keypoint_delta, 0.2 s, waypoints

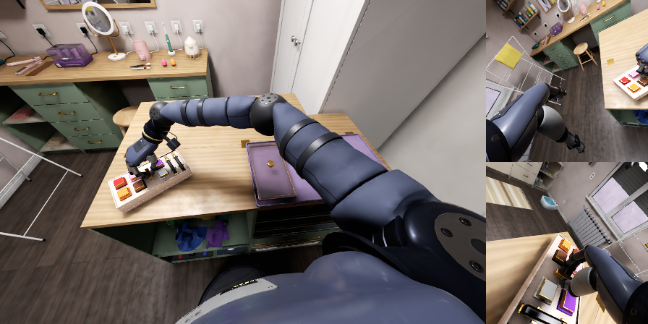R -328 474 329, -12 99 -2, -78 -11 -61, 7, tips 15 37 124, 24 59 125, 6 59 124, -10 43 56, -22 42 51. L -514 223 73, 0 100 0, 60 0 -80, 96, tips 15 12 123, 21 -106 124, 4 -106 125, -13 -107 122, -28 -104 102. Camera 532, 0 78 62, 100 0 0

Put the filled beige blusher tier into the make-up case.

R496503504498500489510501498t501514495i499494498m500495498r500500500l501499501 L500500499
